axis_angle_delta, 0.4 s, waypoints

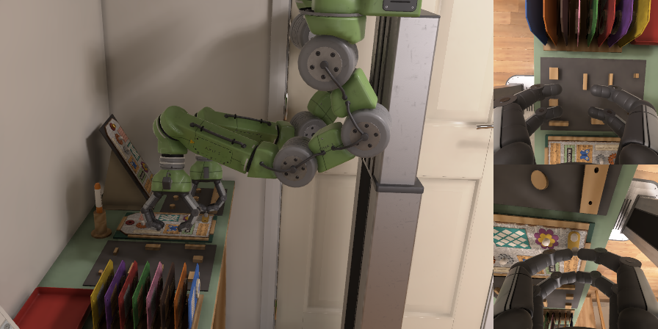R 365 -55 37, -3 25 -97, -99 -12 0, 5, tips 19 -11 131, 18 10 131, -18 6 129, -18 -6 129. L 425 186 104, 0 31 -95, 100 0 0, 37, tips 18 27 130, 18 -26 131, -18 -26 131, -18 26 131. Base. Camera 214 1317 727, 3 -93 -37, -100 -4 2

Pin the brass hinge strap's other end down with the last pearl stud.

right position: 0.1 1.5 -1.1; rotation: 0.63 -0.26 0.73 0.7; gripper: 0.0; thumb: 0.0 0.5 -0.3; index: 0.0 -0.8 -0.4; middle: 0.0 -0.4 -0.2; ring: 0.0 0.3 -0.2
left position: 0.0 0.0 0.0; gripper: 3.7; thumb: 0.0 -0.1 0.0; index: 0.0 0.0 0.0; middle: 0.0 -0.1 0.0; ring: 0.0 0.1 0.0
base: 0.0 0.0 0.0
